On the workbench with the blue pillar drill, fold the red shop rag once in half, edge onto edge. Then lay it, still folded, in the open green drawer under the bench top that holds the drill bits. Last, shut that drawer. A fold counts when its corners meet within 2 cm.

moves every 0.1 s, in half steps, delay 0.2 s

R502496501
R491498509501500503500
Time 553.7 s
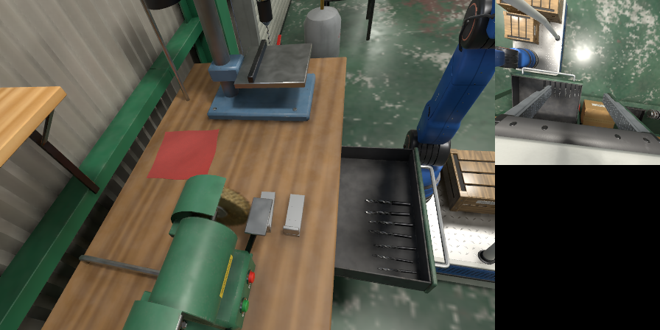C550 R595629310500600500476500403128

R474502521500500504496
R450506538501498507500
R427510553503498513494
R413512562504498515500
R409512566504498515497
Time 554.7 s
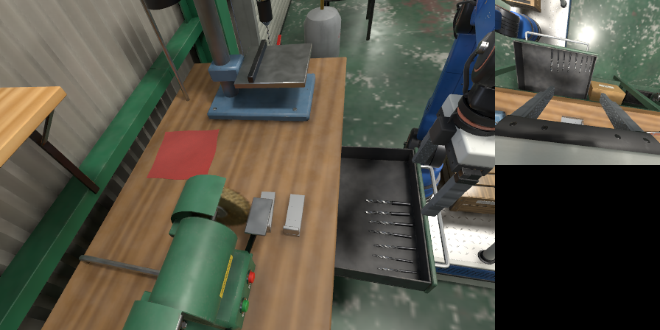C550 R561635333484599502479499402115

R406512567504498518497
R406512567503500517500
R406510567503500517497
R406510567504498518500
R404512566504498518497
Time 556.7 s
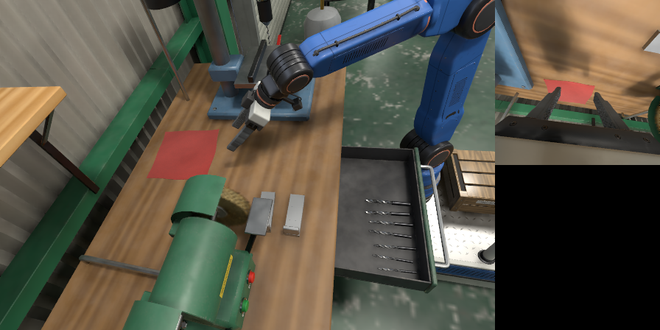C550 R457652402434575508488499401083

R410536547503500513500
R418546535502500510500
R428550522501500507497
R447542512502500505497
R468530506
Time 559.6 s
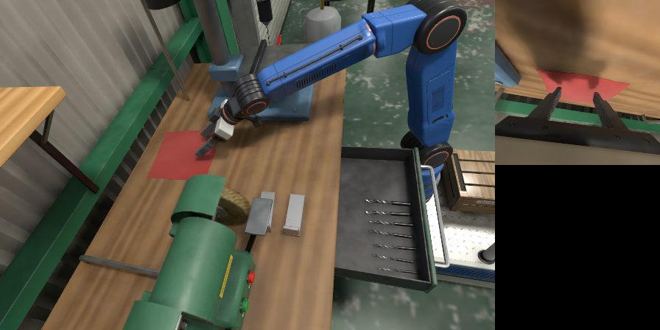C550 R427669415426567508489500401080

R500506496
R501506498
R502506496
R501506498
R501506498
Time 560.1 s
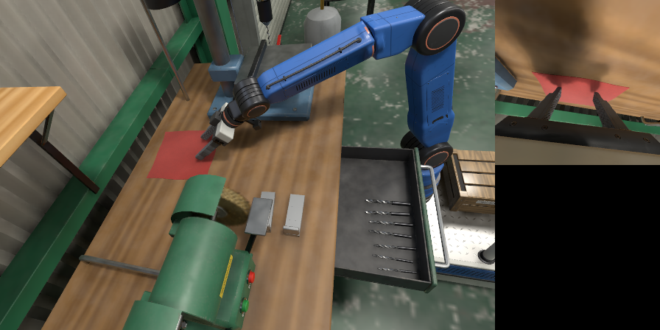C550 R426671414426567507490500400080

R501506498
R503506499
R502506501
R500496500
hold
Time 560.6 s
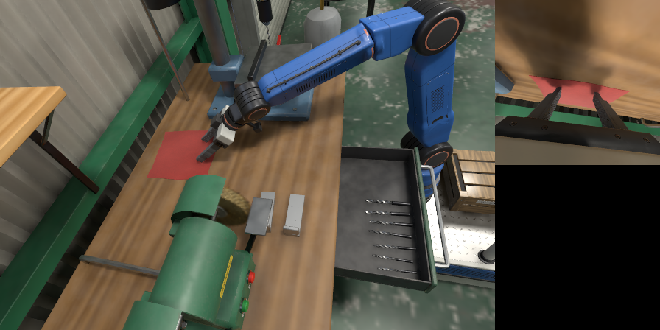C550 R426673413426566507490500400080

hold
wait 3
R503500499
R502502501
R502502501
hold
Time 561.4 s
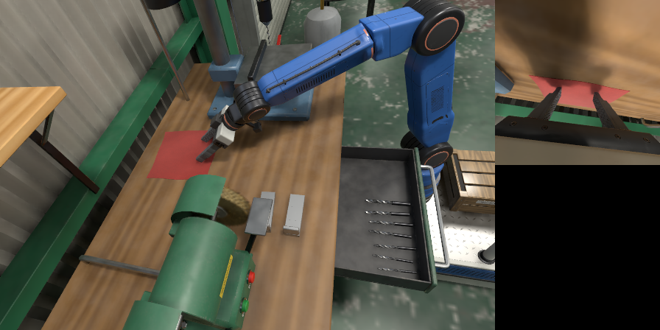C550 R426673413426567507490500400080

R502502501499500497500
hold
hold
R503502499499500497490
R503502499500500496490
R502502501499500497490
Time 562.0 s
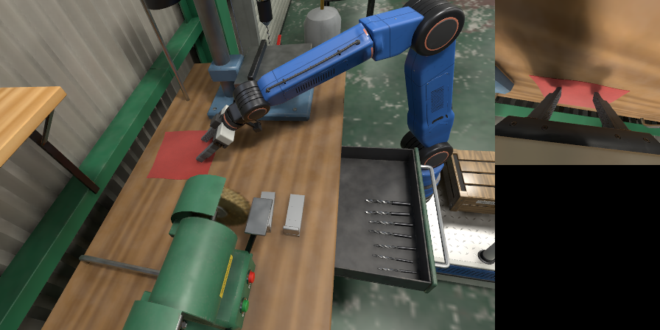C550 R426673413426567507490500400079

R502502501499500502500
R502502501500500504490
R501502498500500504490
R501502498500500500490
R501504498500500496490
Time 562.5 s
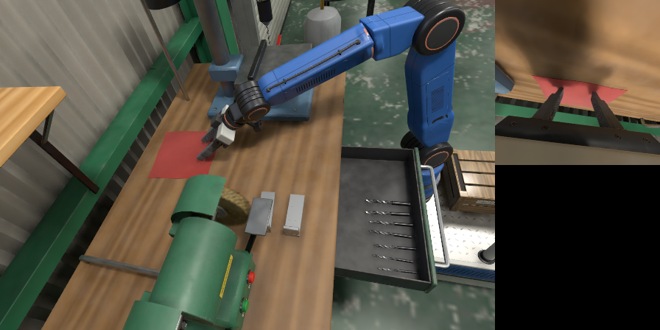C550 R426673413425566507491500400070

R500504500499502493490
R500504500498500495490
R501502498499500497490
R501502498500500500500
R501502498499500502500
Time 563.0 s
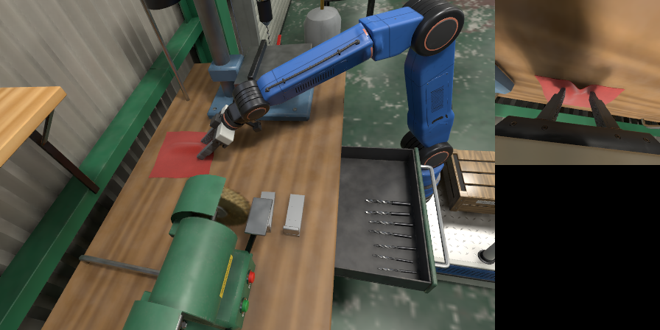C550 R426673413427568507490500400060

R502500501499500502490
R502498501500500500490
R500496500501500498490
R500496500501500498490
R503494499498500499490
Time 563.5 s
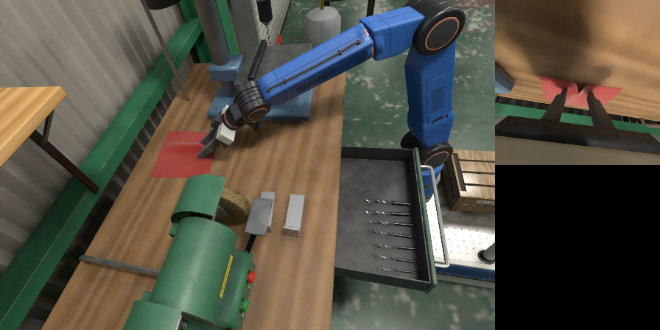C550 R426673413426567507491500400040

R503494499497500501490
R502494501500500500490
R502496501502500501490
R501496498500500500490
R501496498500500500495
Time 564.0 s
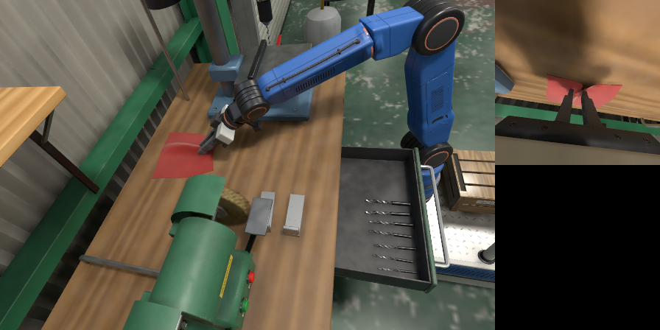C550 R426673413426567507490499400020

R502496501500500500495
hold
hold
R501500498
R501504498500500500513
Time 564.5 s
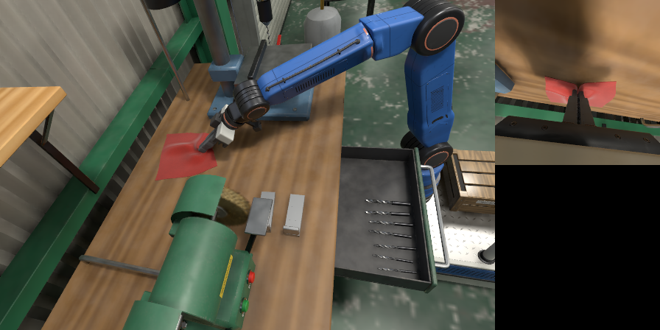C550 R426673413426567507490500400003

R503504499499500497500
R503504499500500496529
R500502500501500498500
R500502500501500503516
R500502500500500504500
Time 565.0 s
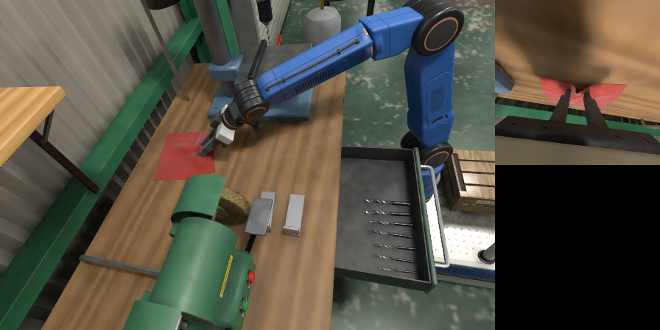C550 R427673413427568507491500400032

R500502500500500504517
R502502501500500500500
R503502499498500495516
hold
R500502500498502495500
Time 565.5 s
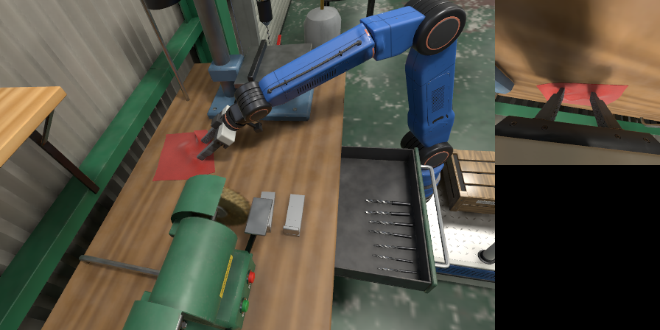C550 R427673413425566507491500400077

R500502500499502497500
R502502501499500502500
hold
hold
hold
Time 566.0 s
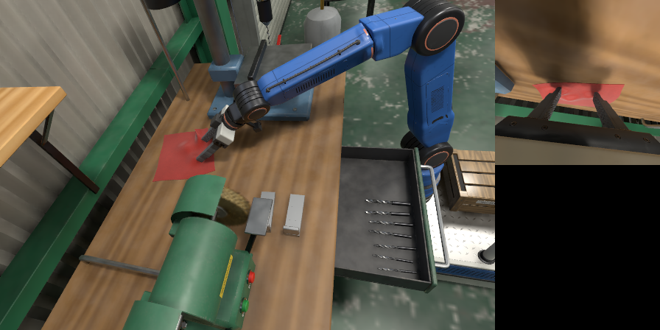C550 R426673413426567507490500400080

R504502500500502500500
R510502498500506500500
R519502498499510497500
R525502499499512497500
R528502498498514499500
R530502499498516499500
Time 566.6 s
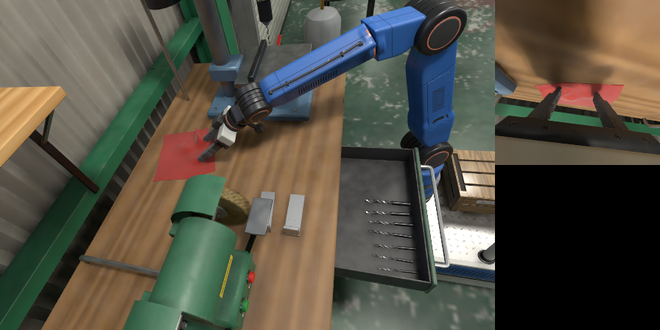C550 R428673413426567510486500401080

R528502498499514497500
R527502500499514497500
R521502499498510499500
R512502499498506499500
R507502499
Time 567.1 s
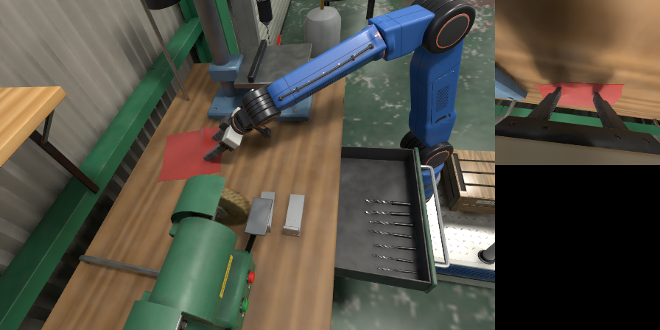C550 R435674413428567519474500403080

hold
hold
hold
R503492499
R502484501
R499478515
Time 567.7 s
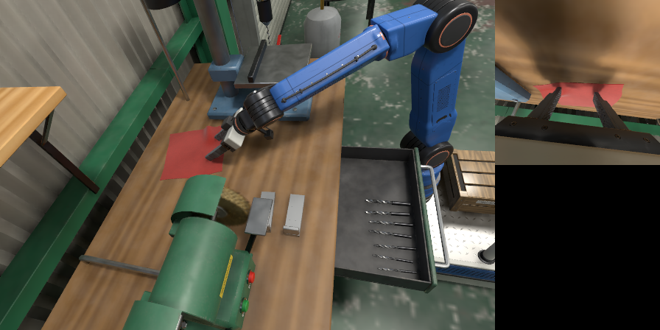C550 R436674413429567521472500404080

R497480532
R496488549
R494496557
R496504549
R497510532
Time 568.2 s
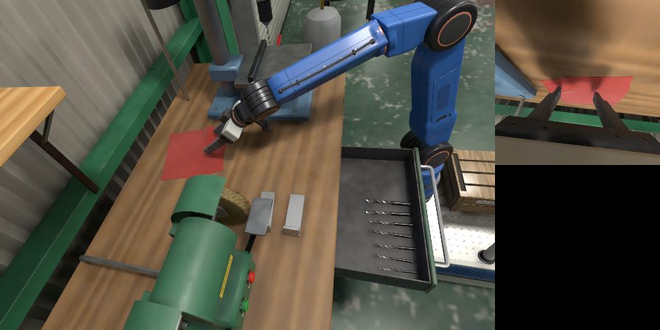C550 R435670420429567521472500404080

R499512515
R501510503
R503504499
R504502500
R507502499500504500500
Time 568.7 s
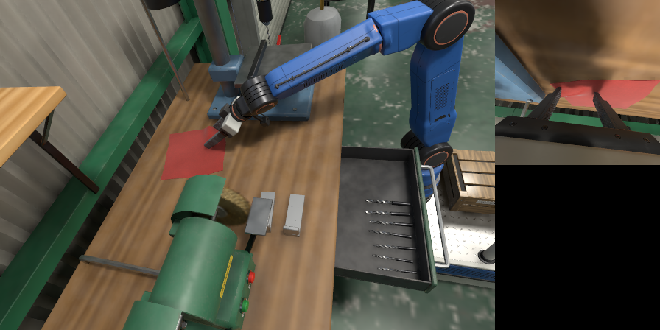C550 R434673427429567521472500404080

R513502497498510499500
R515502496498514499500
R517502497498516499500
R514502498498514499500
R512500499498512499500
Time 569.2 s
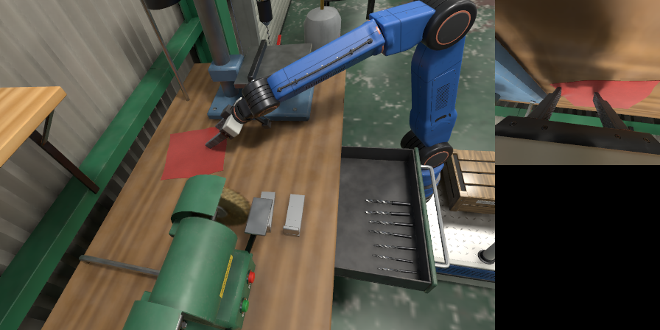C550 R436674427430567525466500406080

R509492500
R505484498498500499500
R504474488500488500500
R505470476500478500500
R508476466500470500500
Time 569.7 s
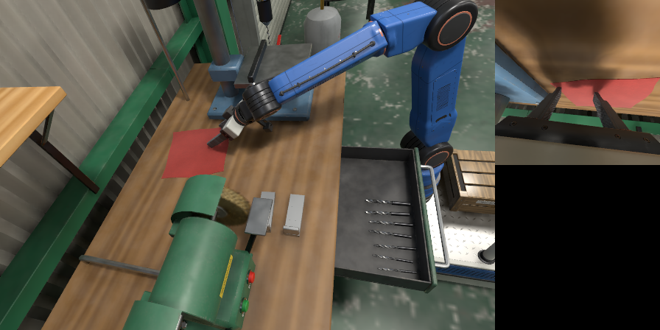C550 R438673427432567530459500409080

R509484460498466499500
R507490463498468499500
R504494473500472500500
R503498486500482500500
hold
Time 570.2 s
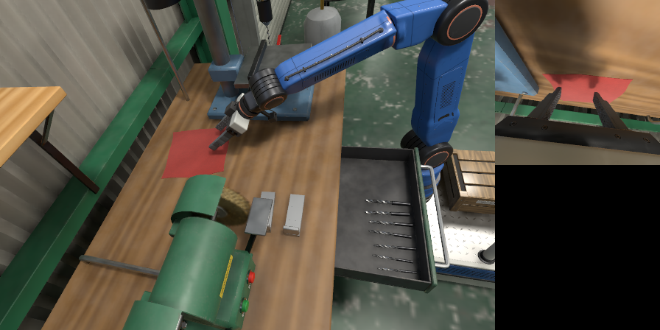C550 R440668419427567511485500401080

hold
R503494499
hold
hold
R498504495502498501500
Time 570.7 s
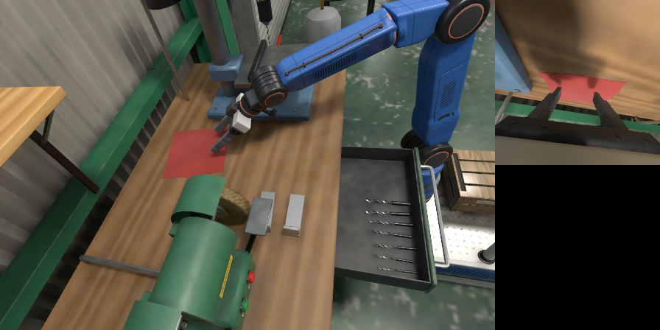C550 R440668417426568505492500400080

R496512491502496501500
R494518490501494503500
R496516491
R498514495500496500500
R499508497
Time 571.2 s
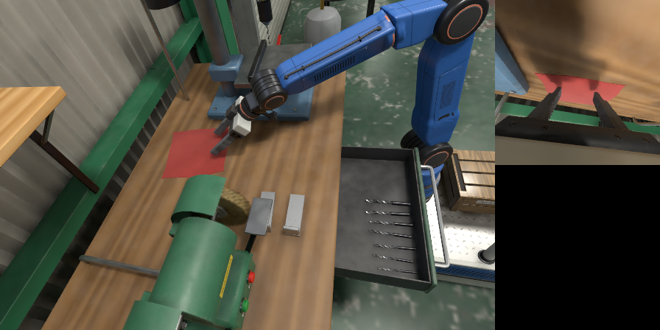C550 R439671415426567504495500400080

R501506498
R501504498
R503502499
hold
hold
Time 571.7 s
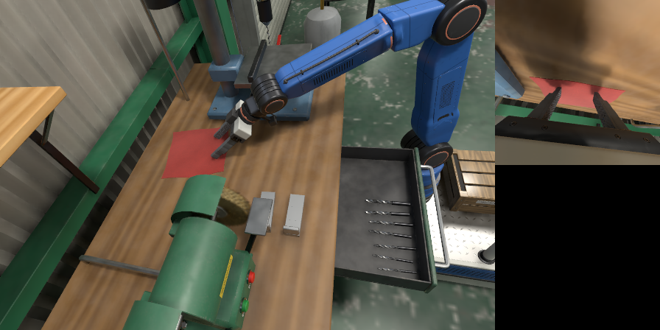C550 R438673415425567503497500400080

R503502499500500496490
R503504499500500496490
R503502499501500498490
R504502500501500503500
R504502500501500503500
R504504500501500503490
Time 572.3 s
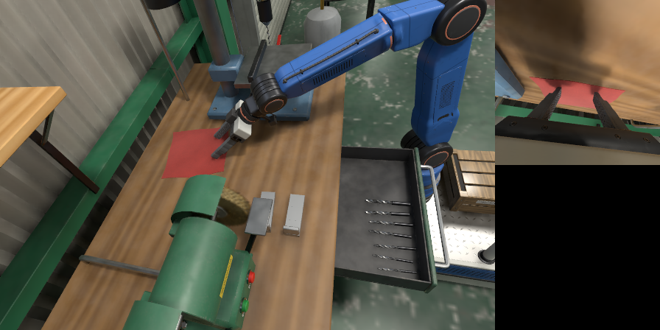C550 R439674415426567502497500400080

R505504498500500500490
R505504498500500496490
R504504500499500493500
R503504499499500493490
R504504500502500496490
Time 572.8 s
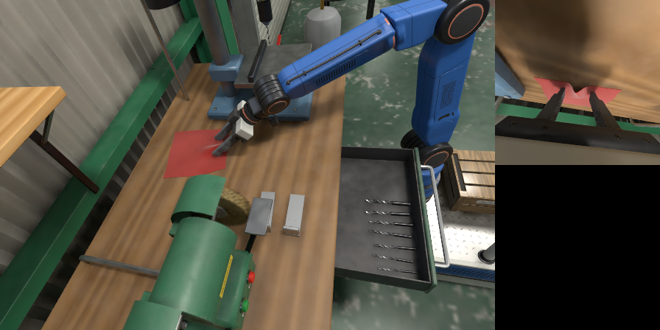C550 R439673415425566502497500400060

R505502498502500501490
R505502498501500503490
R503504499500500504490
R503504499499500502490
R502504501500500500490
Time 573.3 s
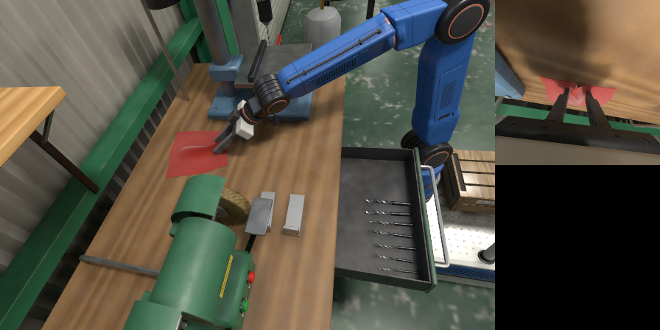C550 R440673414425566503497500400040

R502504501501502498490
R503504499501502498490
R503504499501500498490
R502504501499500497494
R502504501499500497494
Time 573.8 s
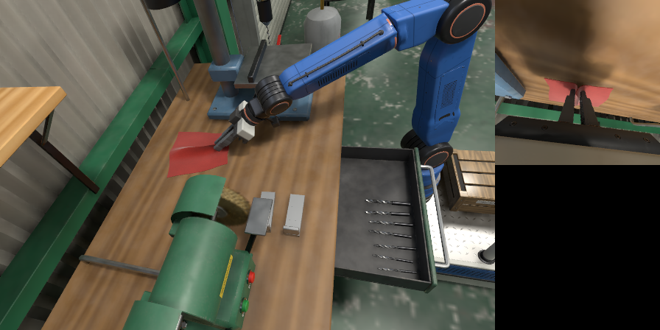C550 R440673414423564503496500400012

hold
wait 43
R502502501
R502500501501500494500
R502496501
R502494501
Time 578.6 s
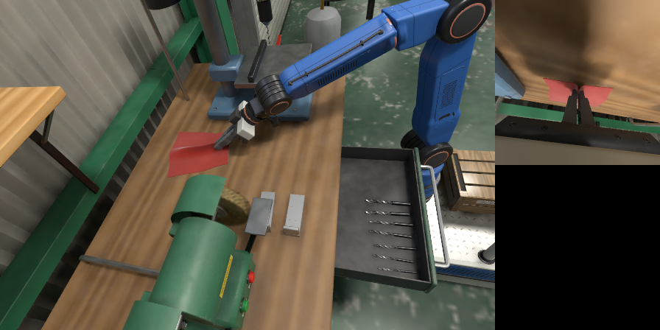C550 R440673414424564502497500400004

hold
R502494501
hold
hold
hold
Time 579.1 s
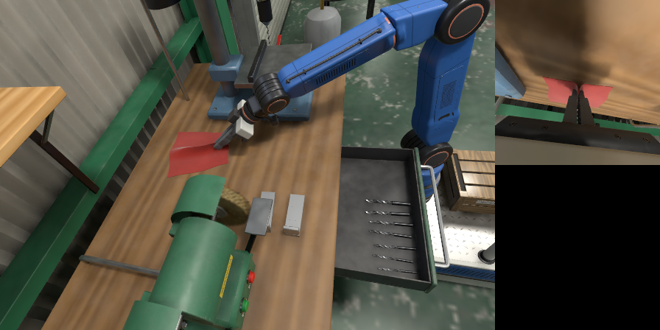C550 R440673415425566503497501400003

R505478498499500493500
R509458496499500484500
R511440492499500479495
R515432487499498475500
R524428483499494470500
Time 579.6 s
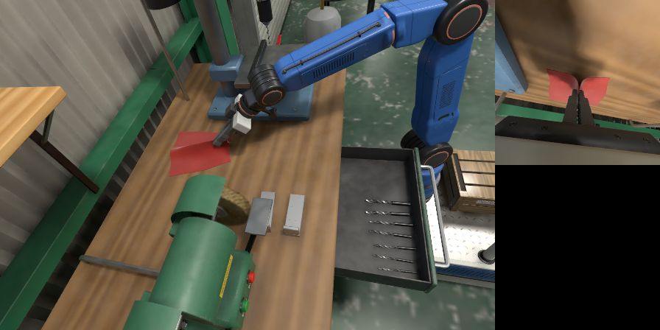C550 R441668414431572502497500400003

R534428477502488470500
R545432469504480470500
R552438463503476472500
R556440463503474472500
R557442461504472473500
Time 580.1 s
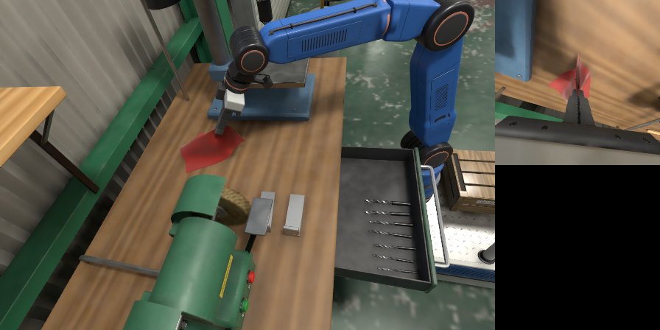C550 R449650408452587498508502400003

R560446461504470473500
R561450459505470476500
R562456457506468479500
R564462456508468479500
R567468455509466482500
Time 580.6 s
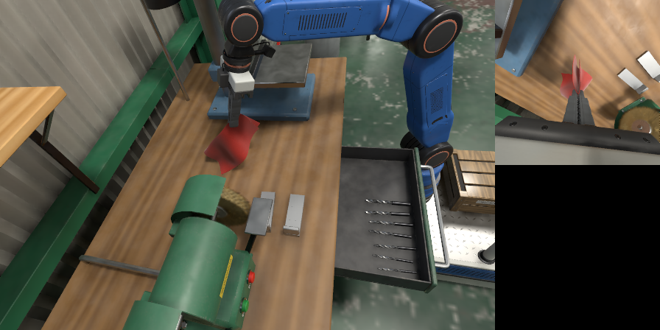C550 R465636398474596492535502406003

R567472455508466484500
R567476455507464486500
R567478455508464488500
R567478455508464488500
R564478456508466488500
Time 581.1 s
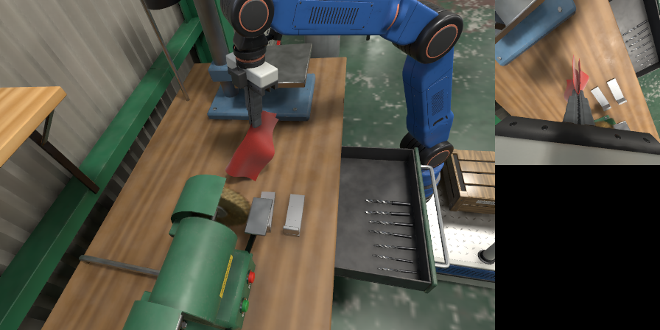C550 R482628386490599494563502422003

R555482462508470488500
R544484470506476492500
R529490481504486493500
R518492491502492496500
hold
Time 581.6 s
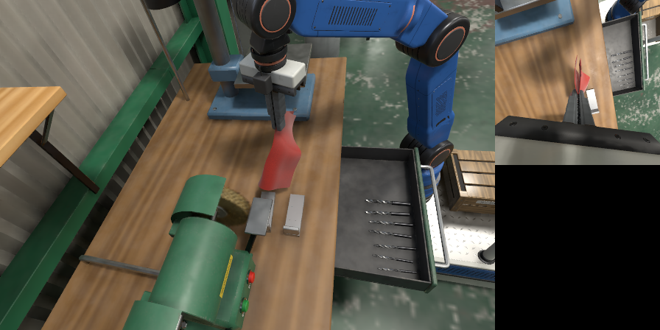C550 R496624377498600499581501441003

hold
hold
hold
hold
hold
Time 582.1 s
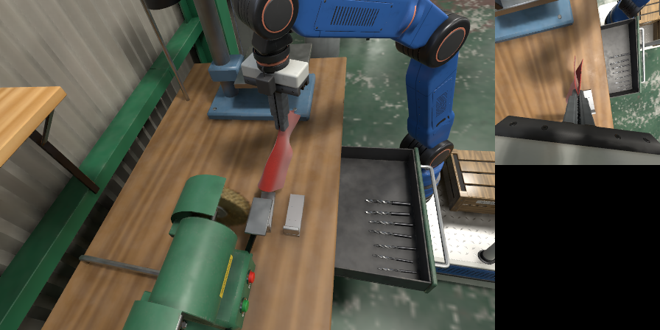C550 R498624376500600500583500444003

hold
hold
hold
hold
hold
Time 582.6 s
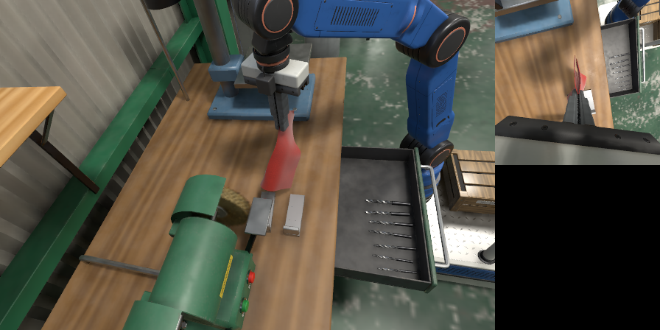C550 R498624376500600500583500444003

hold
hold
hold
hold
hold
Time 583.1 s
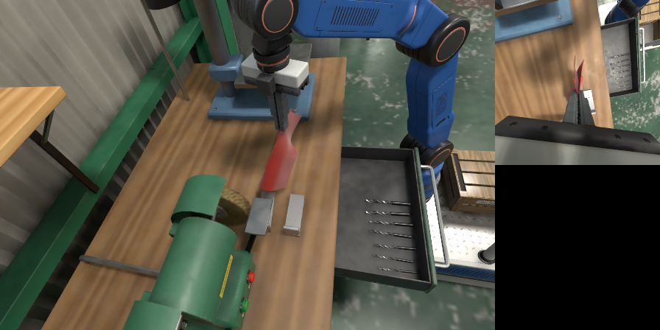C550 R498624376500600500583500444003

hold
hold
hold
hold
hold
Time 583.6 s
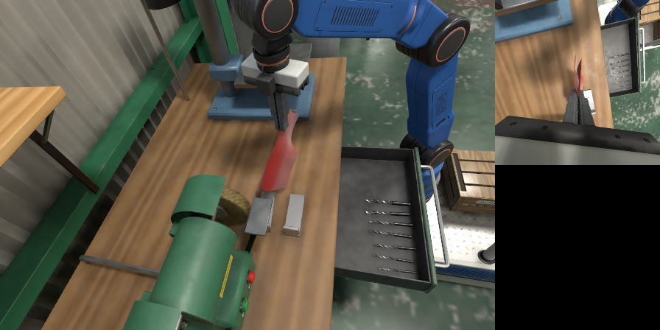C550 R498624376500600500583500444003

hold
hold
hold
hold
hold
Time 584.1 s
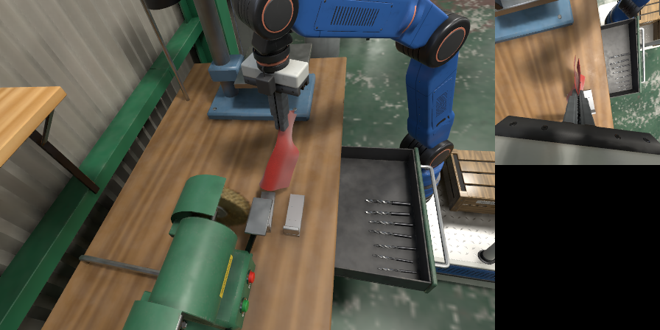C550 R498624376500600500583500444003

hold
hold
hold
hold
hold
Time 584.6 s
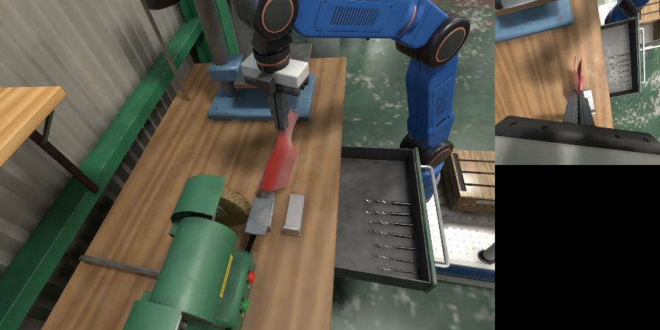C550 R498624376500600500583500444003

hold
R478508518
R453522537
R436530548
R434530552
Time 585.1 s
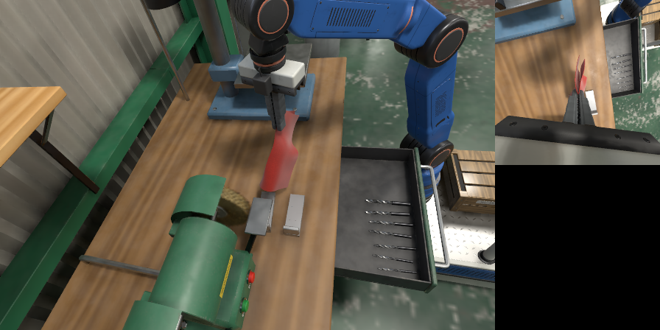C550 R494625378500600500583500444003

R434538552
R437542549
R444548546500498500500
R449552544
R456552543501494503500
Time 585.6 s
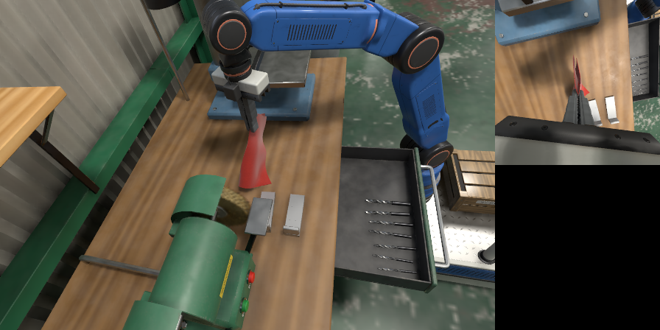C550 R476636391501600500583499444003

R461550543501490503500
R464546545501490503500
R465544543500490500500
R467542544500488500500
R469540545502486501500
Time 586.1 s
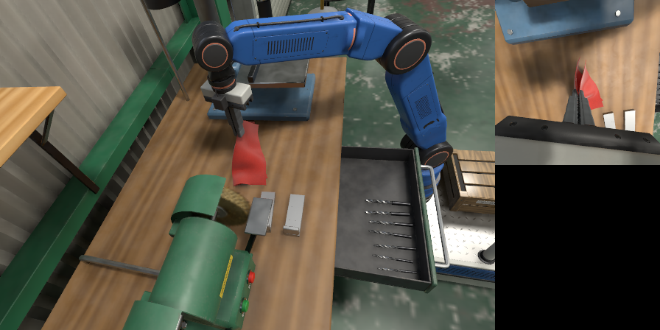C550 R465650402500600499586499449003

R475534546502484501500
R479528543501484503500
R484522541499486502500
R487518536500486500500
R489516530502488501500
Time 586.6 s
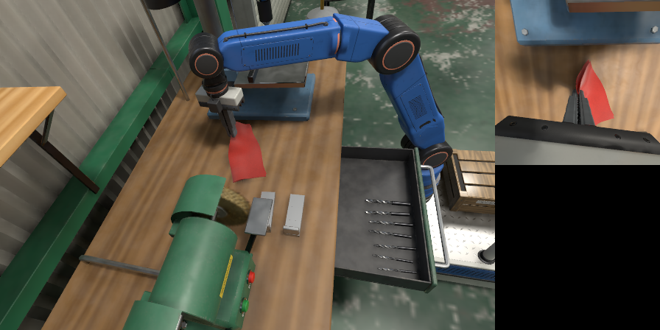C550 R456662415500600499592500462003

R495508520502492501500
R500500509
hold
hold
R499500502
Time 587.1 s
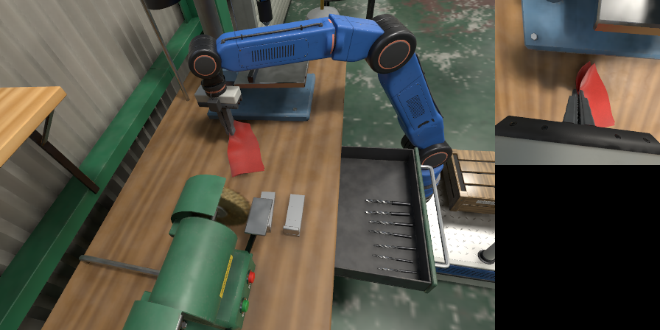C550 R454665420500600500595500469003

R498504504500498500511
R498508504
R498508504501500503517
R497512505
R498514508500500500529
R496516509
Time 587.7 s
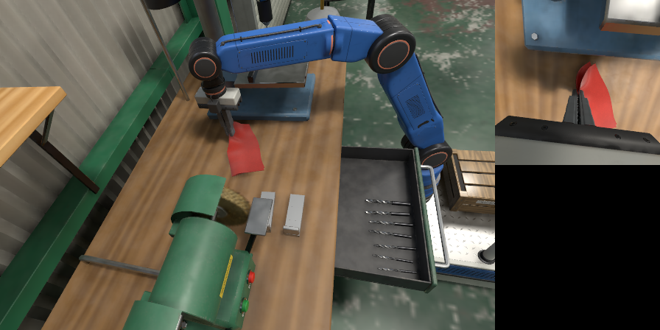C550 R453667421500600500595500469003

R496514509500500500518
R496512509
R495508506
R496502503
hold
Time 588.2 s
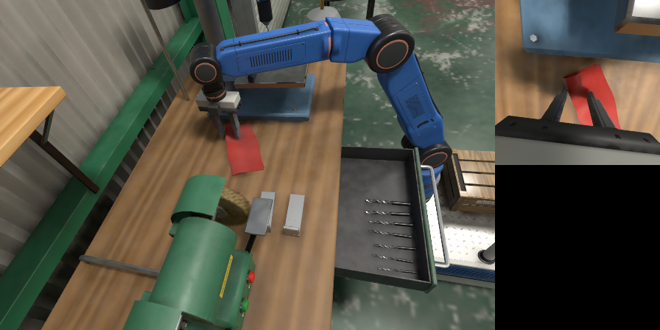C550 R452672424500600500595500469050

hold
R500496500500500500490
R500496500500500500490
R503496499500500500490
R503496499
R503496499500500500490
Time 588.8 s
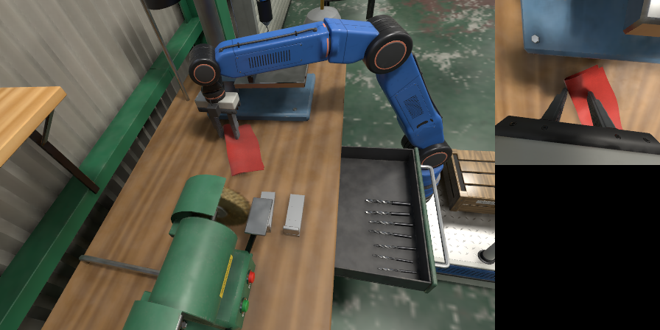C550 R451673424500600500595500469050

R502496501500500500490
hold
hold
R501496498500500500490
R504494496500500500490
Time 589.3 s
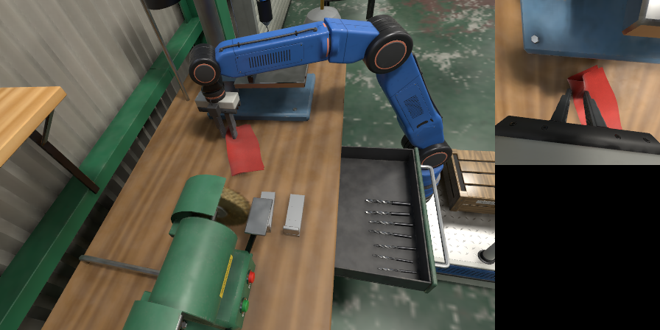C550 R451673424500600500595500469030

R508490493500500500494
R510484494
R507482495
R507484495
R507490495
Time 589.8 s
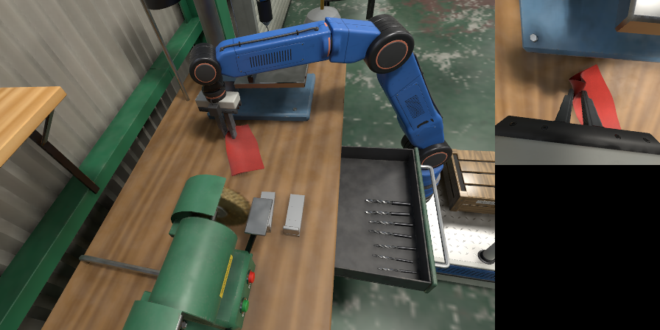C550 R452672423500600500595500469020

R504492497
hold
hold
R503496499500500500493
R503496499502500501493
